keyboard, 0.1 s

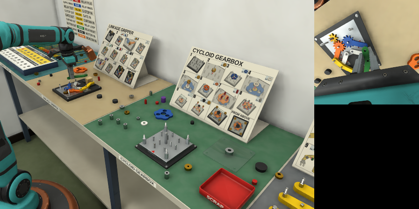R -474 586 1328, 0 100 0, -54 0 84, 17. Base. Camera 1498, 0 50 87, 100 0 0

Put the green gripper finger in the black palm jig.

> f2 x17
